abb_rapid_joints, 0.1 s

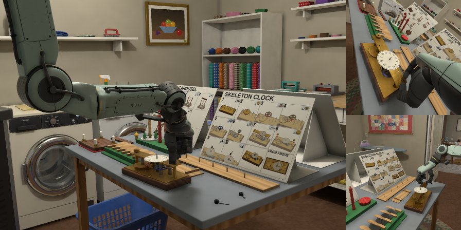R joints 25 -2 89 26 -61 -46, 509 -102 74, 0 0 -100, 97 25 0, 7, tips 22 37 128, 24 72 129, 8 54 76, -14 52 67. Torso joints 841. Base. Camera -456 -642 415, 86 49 -16, 49 -87 -3
MoveAbsJ [24.7,-1.5,88.9,25.7,-60.8,-46.4], vmax, fine, tool0;
g_MoveTo 7.3;
Set_thumb [21.9,36.9,128.4];
Set_index [24.1,72.2,129.3];
Set_middle [7.8,54.4,75.5];
Set_ring [-14.2,51.7,67.0];
Set_torso [841.2];
Set_base [0.0,0.0,0.0];

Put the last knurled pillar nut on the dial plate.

MoveAbsJ [21.4,-4.3,91.8,16.1,-54.9,-28.4], vmax, fine, tool0;
g_MoveTo 0.0;
Set_thumb [22.7,44.0,126.1];
Set_index [25.2,65.1,126.1];
Set_middle [7.8,54.5,75.4];
Set_ring [-14.3,51.8,66.9];
Set_base [0.1,0.0,0.0];
